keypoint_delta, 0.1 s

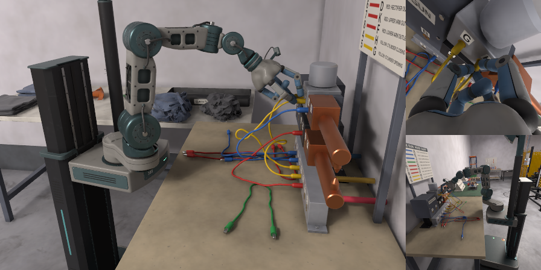R 280 325 1082, 73 67 -12, -17 0 -99, 2, tips 0 -10 159, 29 0 158, 0 11 156, 23 0 98. Base. Camera 601, -1 38 93, 100 2 0

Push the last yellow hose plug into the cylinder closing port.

R498503499500498496502498505t500507496i499500500m500487493r500500501 B500500500
